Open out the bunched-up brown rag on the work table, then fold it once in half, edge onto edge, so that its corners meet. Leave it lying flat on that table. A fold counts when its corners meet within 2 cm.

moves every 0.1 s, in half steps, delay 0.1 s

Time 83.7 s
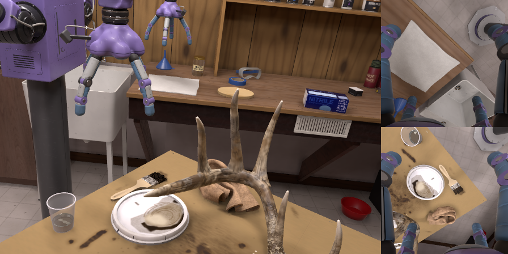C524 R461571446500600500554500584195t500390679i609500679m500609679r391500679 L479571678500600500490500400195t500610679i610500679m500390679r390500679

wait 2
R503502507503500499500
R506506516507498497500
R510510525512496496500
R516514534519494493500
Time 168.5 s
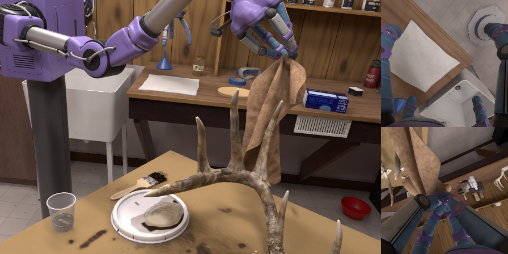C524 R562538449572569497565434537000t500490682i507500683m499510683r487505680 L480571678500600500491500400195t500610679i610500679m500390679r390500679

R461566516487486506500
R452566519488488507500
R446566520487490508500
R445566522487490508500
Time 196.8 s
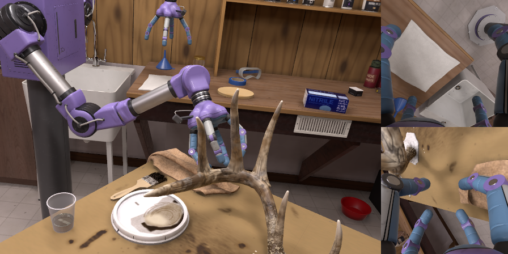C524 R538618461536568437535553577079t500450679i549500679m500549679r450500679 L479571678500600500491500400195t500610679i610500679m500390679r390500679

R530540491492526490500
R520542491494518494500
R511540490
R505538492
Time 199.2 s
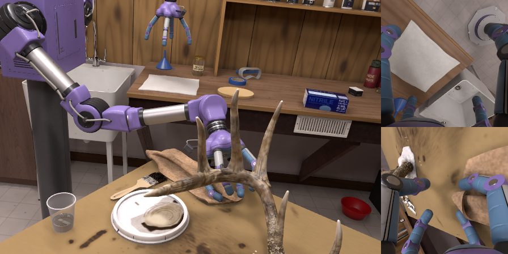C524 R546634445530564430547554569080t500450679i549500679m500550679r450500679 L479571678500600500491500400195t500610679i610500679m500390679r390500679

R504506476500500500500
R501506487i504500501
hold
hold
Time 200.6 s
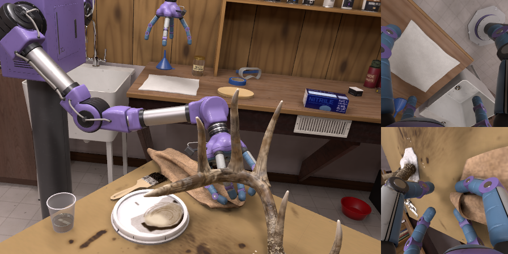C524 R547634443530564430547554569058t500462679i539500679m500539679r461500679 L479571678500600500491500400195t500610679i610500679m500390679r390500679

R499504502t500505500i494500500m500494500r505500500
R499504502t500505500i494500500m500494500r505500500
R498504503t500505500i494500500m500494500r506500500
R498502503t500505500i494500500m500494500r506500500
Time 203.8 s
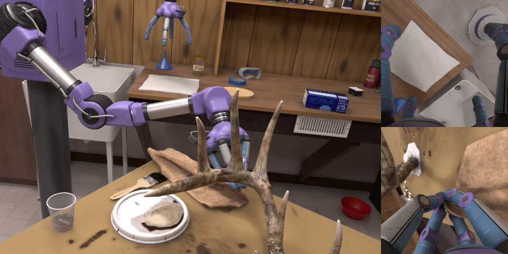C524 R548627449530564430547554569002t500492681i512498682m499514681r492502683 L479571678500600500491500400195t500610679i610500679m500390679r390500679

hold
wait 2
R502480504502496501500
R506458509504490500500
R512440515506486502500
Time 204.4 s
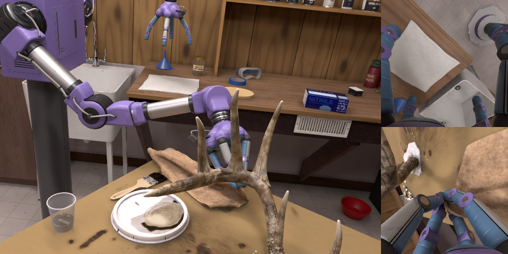C524 R549624450531565431546554571002t500492681i512498682m499514681r492502683 L480571678500600500491500400195t500610679i610500679m500390679r390500679

R517440518506482502500
R528460523506480502500
R535494527506478502500
R538522529506480502500
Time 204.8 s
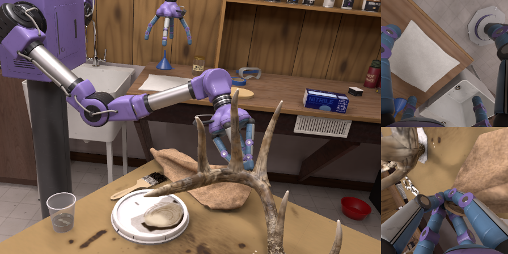C524 R554615455539568438535551579002t500492681i512498682m499514681r492502683 L479571678500600500491500400195t500610679i610500679m500390679r390500679

R536536526504484500500
R531542522504486500500
R526544519503488499500
R519542515502492501500
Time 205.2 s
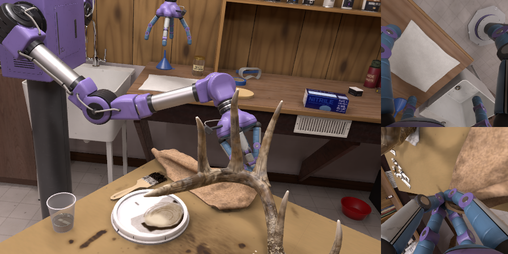C524 R561622460545571445525549584002t500492681i512498682m499514681r492502683 L480571678500600500491500400195t500610679i610500679m500390679r390500679

R516542513502494501500
R515540510500494500500
R513540509500494500500
R512538508502494501500
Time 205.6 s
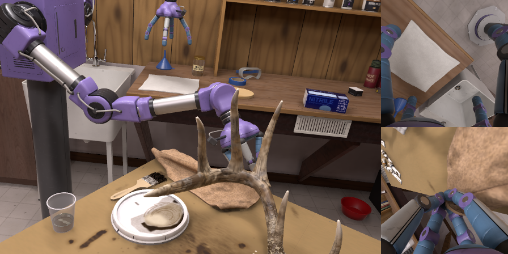C524 R565631463547571448521548585002t500492681i512498682m499514681r492502683 L479571678500600500491500400195t500610679i610500679m500390679r390500679

R511532505
R506518502500498500500
hold
hold
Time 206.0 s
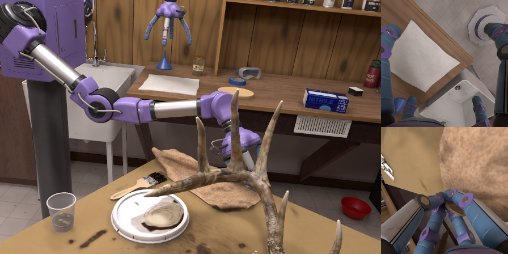C524 R567637464547572449519548585002t500492681i512498682m498514681r492502683 L480571678500600500491500400195t500610679i610500679m500390679r390500679

Rt500530478i457502467m502457466r548498465
R500498500t500519486i468502477m502469477r534498478
R500496500t500497494i495502492m501495491r504498492
R502496501t500480499i516502497m501514497r482498498
R502496501t500481499i520503498m502518499r476499496
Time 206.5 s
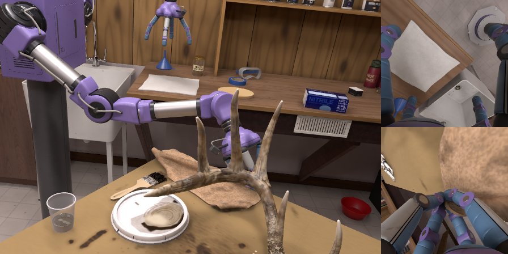C524 R567636464547572449519548586005t500489679i514497680m498514679r492501683 L479571678500600500491500400195t500610679i610500679m500390679r390500679

Ri520504499m502519501r476499495
Rt500493501i511501501m501510502r485500499
Rt500497500i502500500m500502500r495500500
Rt500499500i498499501r500500502
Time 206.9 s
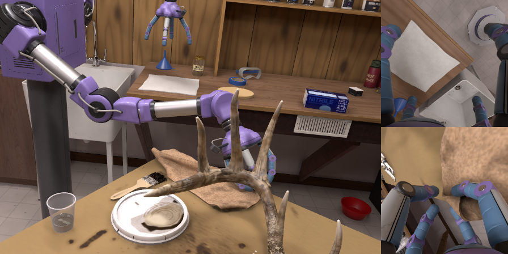C524 R567636464547572449519548586041t500471679i532501678m500532679r469500677 L479571678500600500491500400195t500610679i610500679m500390679r390500679

Rm500498500
hold
R498496499t500493500i506500500m500506500r494500500
R496480502t500481500i518500500m500518500r482500500
R495464504t500472500i529500500m500529500r471500500
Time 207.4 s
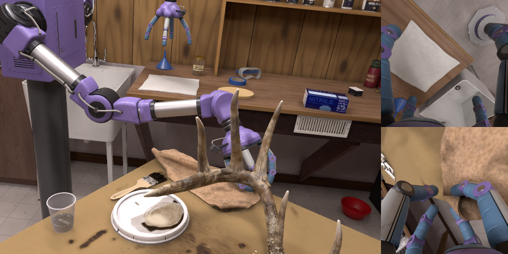C524 R567635464547572449519548586046t500467679i532500679m500533679r467500679 L480571678500600500491500400195t500610679i610500679m500390679r390500679

R488450507501498503500t500465500i537500500m500537500r464500500
R478446508501494503500t500463500i540500500m500540500r461500500
R455448511501488506500t500472500r471500500
R432454513502480511500
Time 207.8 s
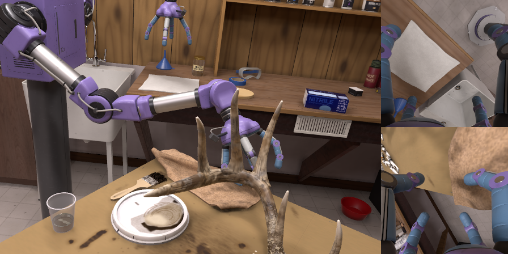C524 R563625466548572451516548586129t500425680i574500680m500574679r427500680 L479571678500600500491500400195t500610679i610500679m500390679r390500679

R419456514505476515500r493500499
R415458514505476515500
R412460510505474515500
R411462505504474517500
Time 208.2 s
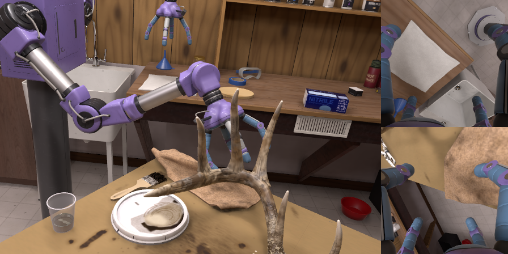C524 R546615469549578461496547588149t500415679i584500679m500584679r415500679 L480571678500600500491500400195t500610679i610500679m500390679r390500679

R410466492502474516500
R410468485502474516500
R409470479502476516500
R411472476502476516500
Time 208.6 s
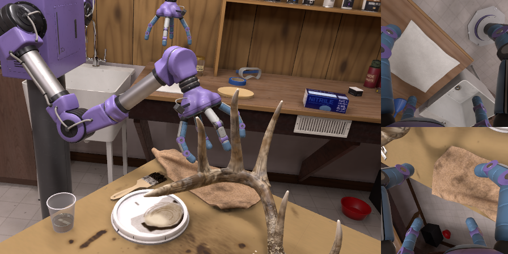C524 R526608468549582470475545586150t500415679i584500679m500584679r415500679 L479571678500600500491500400195t500610679i610500679m500390679r390500679

R412474474502476516500
R410474473502476516500
R415474473503476514500
R421474475503478514500
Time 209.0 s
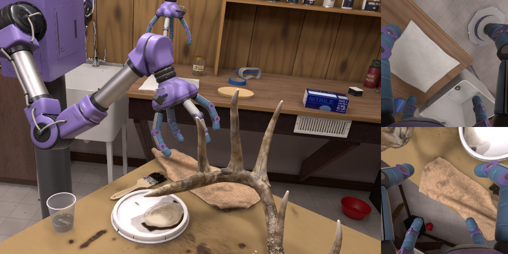C524 R507602463546586478457543579150t500415679i584500679m500584679r415500679 L480571678500600499491499400195t500610679i610500679m500390679r390500679

R435480482504482512500
R452486486503486509500
R472494492503492507500
R491498496
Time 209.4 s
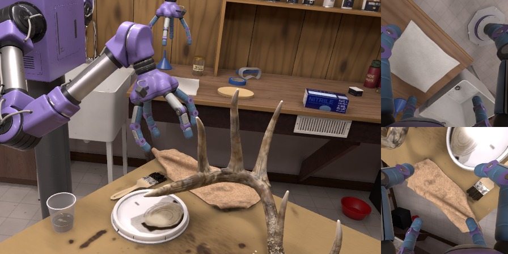C524 R495598460542589484445539574150t500415679i584500679m500584679r415500679 L479571678500600500491500400195t500610679i610500679m500390679r390500679

hold
hold
hold
hold
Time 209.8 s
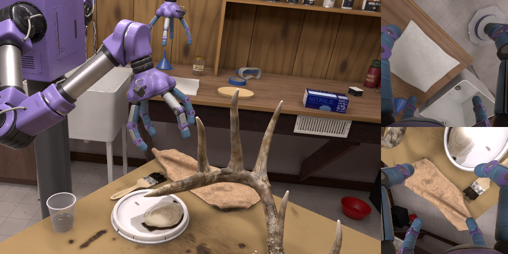C524 R495598460541590485444538574150t500415679i584500679m500584679r415500679 L479571678500600500491500400195t500610679i610500679m500390679r390500679

R499510516t500512500i490500500m500489500r511500500
R499522535503502499500t500514500i489500500m500488500r512500500
R500534555504504498500i489500500m500488500r512500500
R502542568505504496500i488500500m500488500r512500500
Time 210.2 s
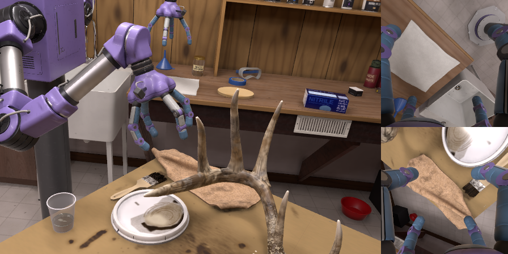C524 R495602467542590486445537575127t500427679i575500679m500574679r426500679 L479571678500600500491500400195t500610679i610500679m500390679r390500679

R501546577505502496500i488500500m500488500r512500500
R501548579507502497500t500502500i488500500m500488500r512500500
R501550579507504497500t500511500i488500500m500488500r512500500
R501548579505504496500t500512500i488500500m500488500r512500500
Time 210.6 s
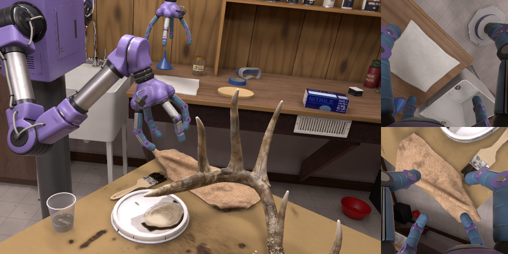C524 R495612483544589489448535578109t500431679i561500679m500560679r439500679 L480571678500600500491500400195t500610679i610500679m500390679r390500679

R501550577505502496500t500512500i488500500m500488500r512500500
R501550572507502497500t500513500i487500500m500488500r512500500
R503550554t500513500i487500500m500488500r512500500
R503548535501502498500t500513500i487500500m500488500r512500500
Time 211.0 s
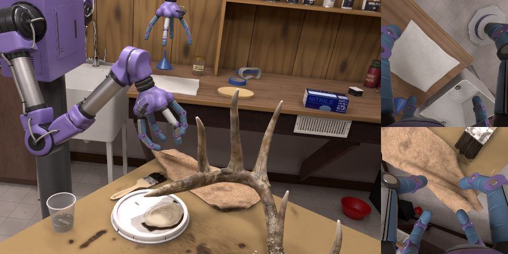C524 R495623498546589492450533580078t500449679i547500679m500546679r453500679 L479571678500600500491500400195t500610679i610500679m500390679r390500679

R504542517t500513500i494500500m500495500r506500500
R504536505t500506500i494500500m500495500r505500500
R504532500t500506500m500497500r504500500
R504530500t500503499i494500499m500495499r505500499
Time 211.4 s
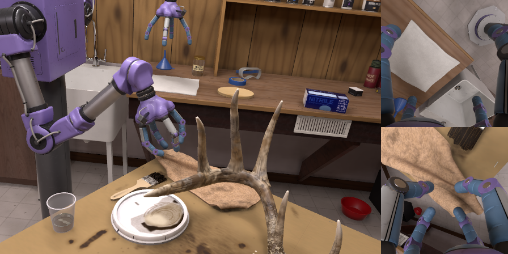C524 R496631500546588491451533580060t500459679i538500679m500539679r461500679 L480571678500600500491500400195t500610679i610500679m500390679r390500679

R504528500t500508497i490500496m500490496r510500496
R503526499t500502500i500500499m500499500r501500500
Ri503500501m500502501r498500501
R500504500
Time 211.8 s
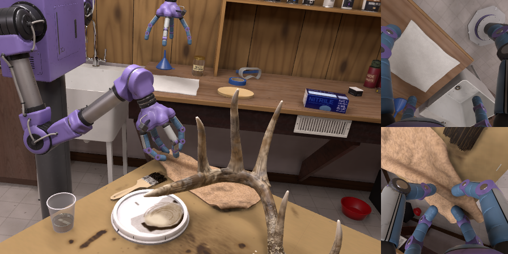C524 R497636500546588491451533580051t500464679i534500678m500535678r465500678 L479571678500600500491500400195t500610679i610500679m500390679r390500679

Rt500499500i503500501
hold
Rt500506500i495500500m500496500r504500500
Rt500505500i496500500
R497502501t500505500i496500500m500495500r505500500
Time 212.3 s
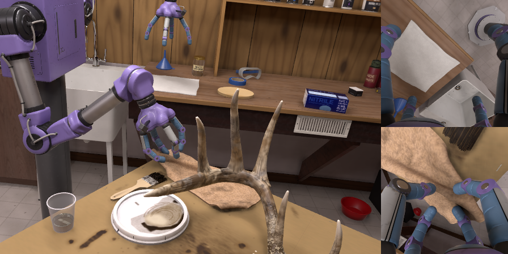C524 R497636500546588491451534580048t500467679i534500679m500534679r465500679 L479571678500600500491500400195t500610679i610500679m500390679r390500679

R494502501t500505500i495500500m500495500r505500500
R494502501t500505500m500495500r505500500
R497504501t500505500i496500500m500495500r505500500
R497504501t500505500i495500500m500495500r505500500
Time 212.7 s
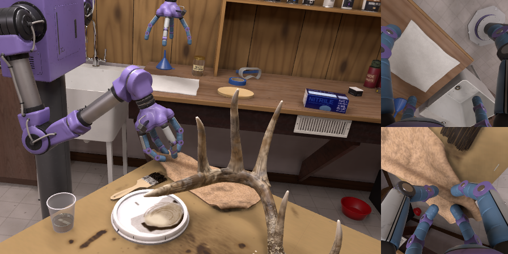C524 R496637500546588491451534580037t500473679i529500679m500529679r471500679 L479571678500600500491500400195t500610679i610500679m500390679r390500679

R497502501t500505500i495500500m500495500r505500500
R497502501t500505500i495500500m500495500r505500500
R496502500t500505500i495500500m500495500r505500500
R496502500t500505500i495500500m500495500r505500500
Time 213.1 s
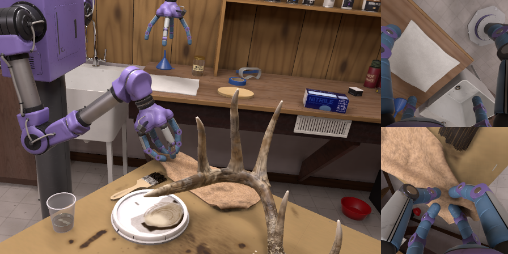C524 R495637500546588491451534580026t500479679i524499679m500524679r476500679 L480571678500600500491500400195t500610679i610500679m500390679r390500679

R496502502t500505500i495501500m500494500r505500500
R496502502t500505500i495501500m500494500r505500500
Rt500505500i494501500m500494500r506500500
R497502501t500505500i494501500m501494500r506500500
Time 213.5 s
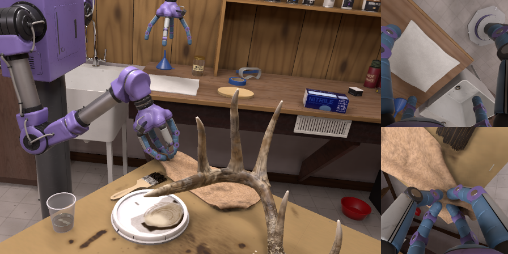C524 R494637501546588491451534580014t500485679i519499679m499518680r482500679 L479571678500600500491500400195t500610679i610500679m500390679r390500679

R496502500t500506499i494501499m501493499r506500499
R496502500t500506500i493501499m501493499r506500500
R497502501t500506500i492501499m501492499r506500500
R497504501t500506499m502491498r507500499
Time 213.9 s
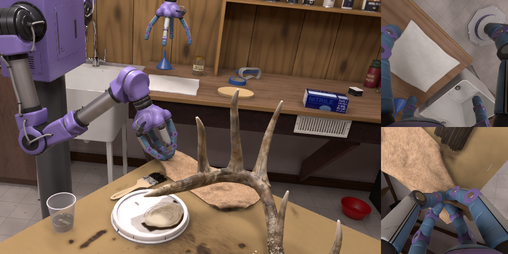C524 R494638501546588491451534580006t500489680i515498681m498515681r485500681 L479571678500600500491500400195t500610679i610500679m500390679r390500679

Rt500508499m502496498r509500499
Rt500505498i496502497r511499499
Rt500510495i486503493m503485493r514499493
Rt500520487i471502482m503468482r529499480
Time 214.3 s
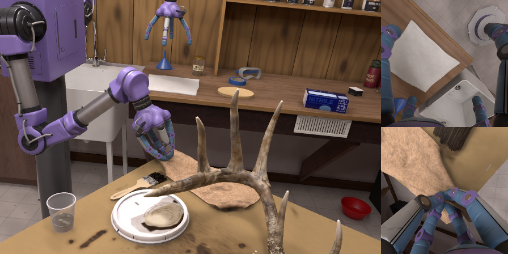C524 R493638501546588491451534580003t500492681i514498681m497515681r489501683 L479571678500600500491500400195t500610679i610500679m500390679r390500679

Rt500528481i459502471m503456470r540499467
Rt500531478i456502466m503454465r542499464
R502490504503498499500r541499465
R506472506503492499500
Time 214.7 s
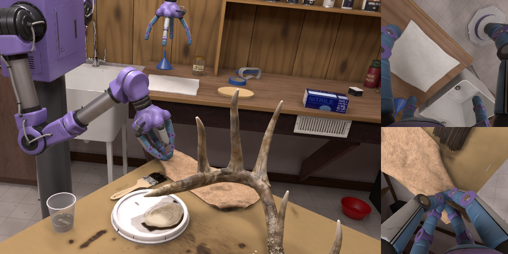C524 R493637501547588492451533580000t500492680i512497681m497512681r490501681 L479571678500600500491500400195t500610679i610500679m500390679r390500679

R511458509501488498500
R516452513502486497500
R520454517502484497500r541499466
R521458519501482498500
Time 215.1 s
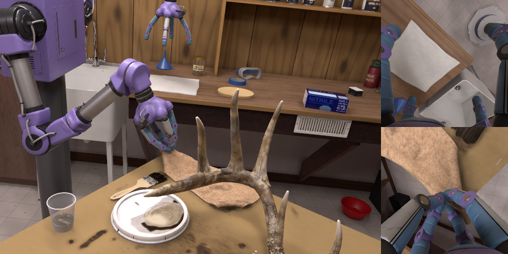C524 R497628504549587498443533575000t500492680i512497681m497512681r490501681 L479571678500600500491500400195t500610679i610500679m500390679r390500679

R522464521501484498500
R522468521501486498500
R515478517501490498500
R507490507
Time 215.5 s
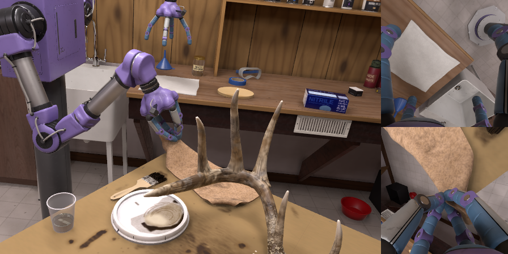C524 R501621508550587504436534569000t500492680i512498681m497512681r490501681 L480571678500600500491500400195t500610679i610500679m500390679r390500679

hold
hold
hold
hold
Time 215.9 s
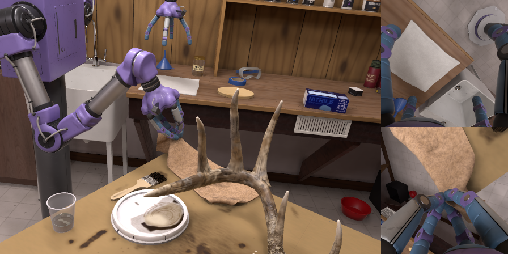C524 R501621508550587504436533569000t500492680i512498681m497512681r490501681 L479571678500600500491500400195t500610679i610500679m500390679r390500679

hold
hold
hold
hold
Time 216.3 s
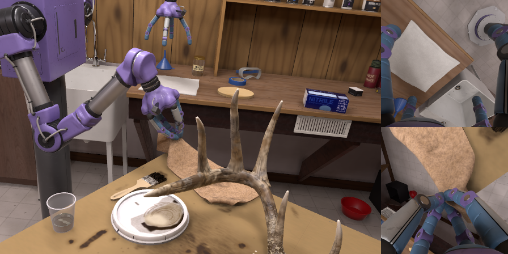C524 R501621508550587504436533569000t500492680i512498681m497512681r490501681 L479571678500600500491500400195t500610679i610500679m500390679r390500679

hold
hold
hold
R499480494
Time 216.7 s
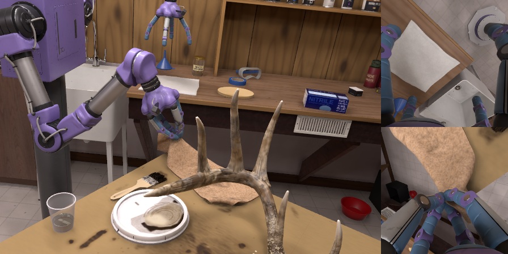C524 R501621508550587504436533569000t500492680i512498681m497512681r490501681 L479571678500600500491500400195t500610679i610500679m500390679r390500679

R496460488500502500500
R491446480500506500500
R489446474500508500500
R481458464499512502500
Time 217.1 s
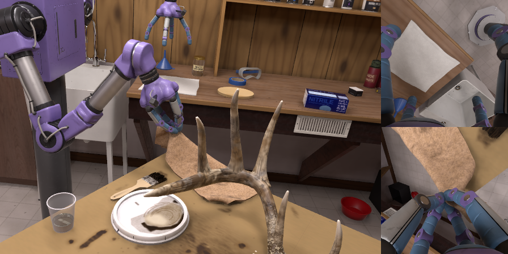C524 R499611504550586502439534572000t500492680i512498681m497512681r490501681 L479571678500600500491500400195t500610679i610500679m500390679r390500679

R472472455498514503500
R466482449498516503500
R465490447500518504500
R470494454500516504500
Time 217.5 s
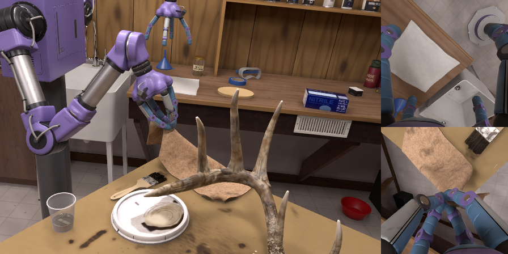C524 R492607494548587495447534578000t500492680i512497681m497512681r490501681 L480571678500600500491500400195t500610679i610500679m500390679r390500679

R475496465498512503500
R486498481
R495500492501502503500
R501500498
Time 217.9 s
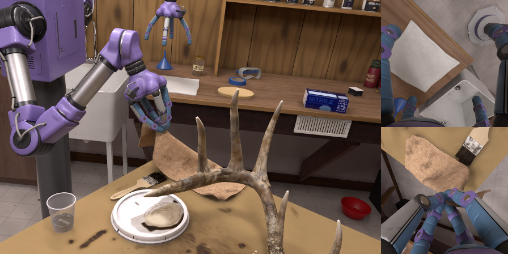C524 R489606489546588492451533581000t500492680i512497681m497512681r490501681 L479571678500600500491500400195t500610679i610500679m500390679r390500679

hold
hold
hold
hold
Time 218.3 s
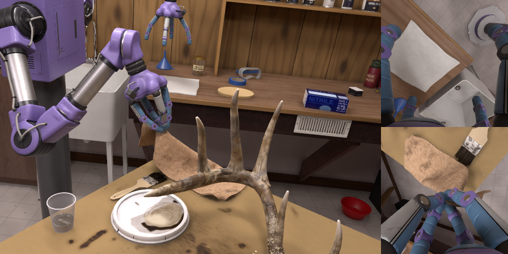C524 R489606489546588492451533581000t500492680i512497681m497512681r490501681 L479571678500600500491500400195t500610679i610500679m500390679r390500679

hold
hold
hold
hold
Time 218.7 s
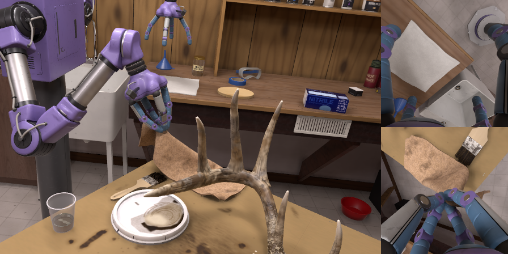C524 R489606489546588492451533581000t500492680i512497681m497512681r490501681 L479571678500600500491500400195t500610679i610500679m500390679r390500679

hold
R493516515501496498500
R487532527505492496500
R483542537506490494500
